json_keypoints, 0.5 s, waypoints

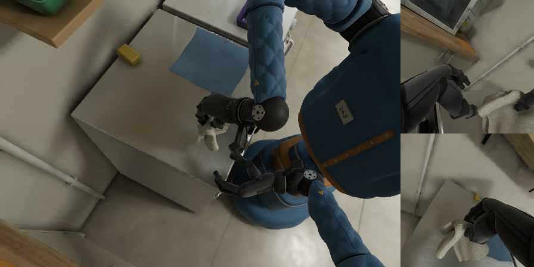R 528 -138 1023, 3 -5 -100, 50 -86 5, 4, tips 10 40 122, 24 57 123, 6 63 125, -13 56 121. L 505 -22 956, 43 -86 -28, -85 -48 20, 52, tips 17 -13 123, 27 -81 125, 6 -81 124, -16 -81 121. Camera 694 107 1618, -21 -34 -92, -94 32 9
{"right": {"points": [524.5, -131.9, 1143.0, 521.6, -127.3, 1022.5, 533.5, -147.9, 1023.8], "thumb": [9.9, 39.6, 121.7], "index": [24.4, 57.0, 123.4], "middle": [5.6, 63.0, 124.8], "ring": [-13.3, 55.8, 121.4]}, "left": {"points": [454.4, 81.8, 989.3, 474.9, -38.9, 963.1, 535.9, -4.1, 948.9], "thumb": [16.7, -12.7, 123.5], "index": [26.6, -80.8, 124.5], "middle": [5.6, -80.9, 124.4], "ring": [-15.6, -81.0, 120.9]}}

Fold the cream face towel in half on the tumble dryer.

{"right": {"points": [524.4, -131.9, 1143.0, 522.5, -129.1, 1022.6, 532.5, -146.4, 1023.7], "thumb": [20.8, 68.2, 107.8], "index": [23.6, 42.0, 116.9], "middle": [5.6, 51.0, 119.8], "ring": [-13.3, 51.4, 119.5]}, "left": {"points": [423.7, 47.1, 983.1, 461.8, -71.3, 968.5, 515.6, -29.4, 945.8], "thumb": [16.8, -12.4, 123.5], "index": [26.2, -81.0, 124.5], "ring": [-15.2, -81.2, 120.9]}}
